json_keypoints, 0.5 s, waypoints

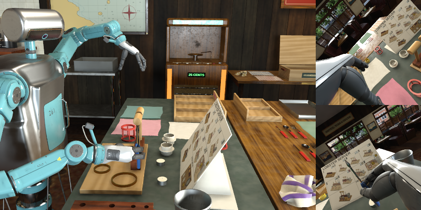R 486 -196 159, 49 83 -28, 86 -50 2, 7, tips 15 34 124, 20 56 125, 4 57 125. L 411 349 353, 0 0 -100, -99 15 0, 96, tips 15 12 123, 21 -106 124, 4 -106 125. Base. Camera 567 -1133 601, -1 96 -28, 100 2 1
{"right": {"points": [427.7, -294.7, 192.9, 474.5, -188.8, 158.6, 497.8, -202.4, 159.2], "thumb": [15.3, 34.3, 124.0], "index": [20.5, 55.9, 125.3], "middle": [3.6, 56.7, 124.6]}, "left": {"points": [411.4, 348.9, 473.1, 353.5, 357.6, 353.4, 468.3, 340.5, 352.9], "thumb": [15.1, 12.0, 123.1], "index": [21.2, -105.6, 124.2], "middle": [4.1, -106.2, 125.3]}, "base": [0.0, 0.0, 0.000]}

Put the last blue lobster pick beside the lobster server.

{"right": {"points": [453.5, -243.6, 194.3, 464.2, -129.0, 158.6, 483.8, -132.5, 159.0], "thumb": [16.2, 46.3, 120.4], "index": [20.1, 48.1, 122.6], "middle": [3.9, 52.9, 122.9]}, "left": {"points": [410.9, 348.7, 473.1, 353.5, 356.8, 353.1, 468.4, 341.2, 353.1]}, "base": [0.1, 0.1, 0.000]}
